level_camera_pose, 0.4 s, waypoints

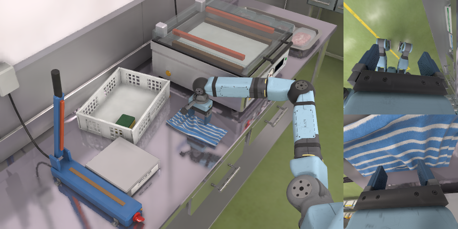R 134 1182 1319, 1 100 0, -81 0 59, 73. L -30 1040 435, 0 100 0, -15 0 99, 94. Camera 2071, 1 66 75, 100 -1 0
R533795580501600500419500559073 L493760359500600500485500599094

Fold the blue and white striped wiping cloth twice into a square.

R535801579501600500419501559073
